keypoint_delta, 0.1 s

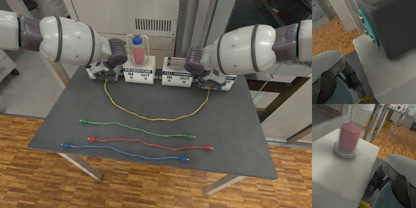R 281 595 559, 2 98 20, 100 -1 -9, 13, tips 24 34 134, 26 82 135, 9 55 92. L -270 594 611, 2 99 12, 99 -1 -12, 0, tips 25 -42 133, 27 -69 136, 9 -55 78. Base. Head 7 53. Camera 631, 0 80 60, 100 0 0

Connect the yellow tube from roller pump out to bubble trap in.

R500500500505500500496500500t500500500i500500500m500500500 L494500499512499502513501502t501495497i501505497m500500500 B500500500
